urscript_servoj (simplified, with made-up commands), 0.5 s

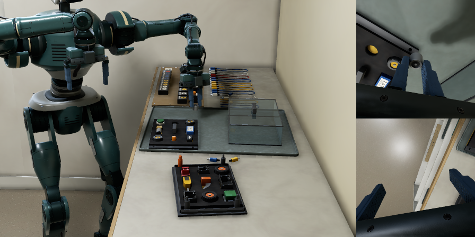R joints 111 22 -92 87 -71 97 -114, 465 -64 269, 0 0 -100, 0 100 0, 110. L joints 84 97 -94 124 83 -72 18, 338 412 78, 17 -5 -98, 16 99 -2, 22. Torso joints 352. Base. Camera 1997 -537 772, -82 43 -37, 46 89 0
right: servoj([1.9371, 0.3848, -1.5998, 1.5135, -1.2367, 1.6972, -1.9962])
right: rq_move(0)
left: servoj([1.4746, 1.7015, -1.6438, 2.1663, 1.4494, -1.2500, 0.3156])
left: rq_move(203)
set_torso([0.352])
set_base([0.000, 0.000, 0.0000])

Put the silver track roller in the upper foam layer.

left: servoj([1.4648, 1.6278, -1.6231, 2.2284, 1.4284, -1.2516, 0.3142])
left: rq_move(255)
set_base([-0.001, 0.000, 0.0004])
